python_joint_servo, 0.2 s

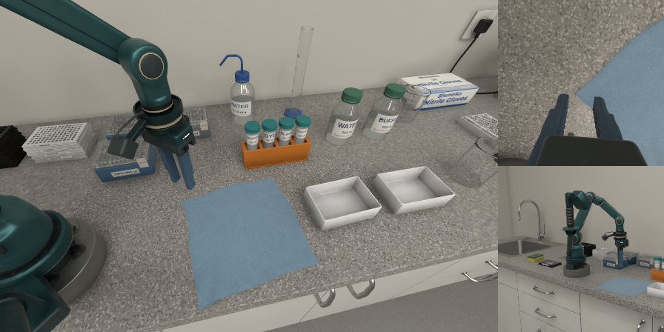R joints 11 17 116 1 47 -17, 233 -83 67, 0 1 -100, 11 -99 -1, 28. Camera 67 -356 407, 58 38 -72, 55 -83 0
arm.servo_j([0.185, 0.298, 2.031, 0.011, 0.815, -0.302])
arm.gripper.move(0.028)

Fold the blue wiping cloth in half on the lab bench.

arm.servo_j([0.217, 0.393, 2.131, -0.007, 0.619, -0.335])
